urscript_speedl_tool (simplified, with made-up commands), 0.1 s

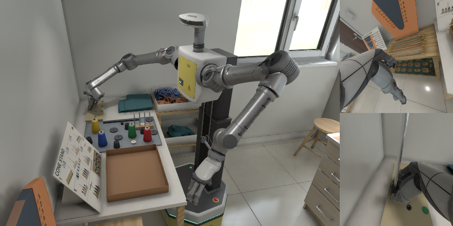R -622 908 1699, -47 88 -2, -4 0 100, 31, tips 15 27 134, 25 74 135, 6 74 135, -11 43 71. L 132 735 686, 0 100 0, 67 0 74, 104, tips 9 10 133, 25 -112 135, 6 -113 135, -11 -113 131. Base. Camera 948, 1 49 87, 100 -2 0

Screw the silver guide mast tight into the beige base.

right: speedl(in_tool([0.000, 0.000, 0.000, 0.00, 0.00, 0.00]), a=5)
right: rq_move(188)
right: set_thumb([0.012, 0.031, 0.000])
right: set_index([0.000, -0.030, 0.000])
right: set_middle([0.000, -0.038, 0.000])
right: set_ring([0.000, 0.000, 0.000])
left: speedl(in_tool([0.000, 0.000, 0.000, 0.00, 0.00, 0.00]), a=5)
left: rq_move(0)
left: set_thumb([0.000, 0.000, 0.000])
left: set_index([0.000, 0.000, 0.000])
left: set_middle([0.000, 0.000, 0.000])
left: set_ring([0.000, 0.000, 0.000])
set_base([0.000, 0.000, 0.00])
